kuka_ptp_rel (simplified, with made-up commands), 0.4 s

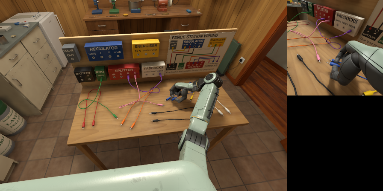R joints -55 45 65 45 -103 -37, 302 595 40, -38 -17 -91, -41 91 0, 0, tips 23 40 128, 25 67 130, 8 53 79, -13 50 70. Torso joints 564. Base. Head 83 48. Camera 40 79 682, 8 66 -74, 99 -12 0

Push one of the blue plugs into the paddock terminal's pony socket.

PTP_REL {A1 -1.58, A2 -3.06, A3 10.40, A4 -3.43, A5 3.52, A6 14.01}
GRIP(0.0)
SET_thumb({thumb_x 0.8, thumb_y 2.7, thumb_z -1.1})
SET_index({index_x 0.6, index_y -1.0, index_z -0.6})
SET_middle({middle_x 0.0, middle_y 1.2, middle_z -1.0})
SET_ring({ring_x 0.0, ring_y 1.3, ring_z -0.5})
